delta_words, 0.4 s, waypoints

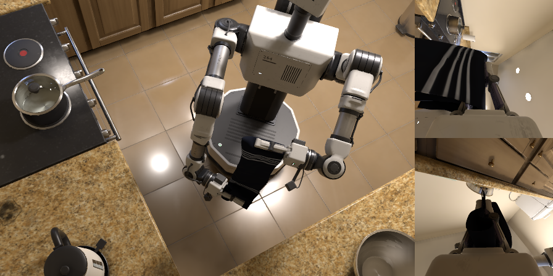R 241 1444 408, 84 0 -55, 50 43 75, 2. L 237 1052 469, -96 -1 29, -3 -99 -13, 2. Camera 2317, 7 91 42, 100 -8 0

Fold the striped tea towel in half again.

R left 10 up 40 near 30 tipnear 27 ccw 7 tipleft 18 close 2 L left 5 down 35 near 5 tipaway 1 tipright 1 close 1
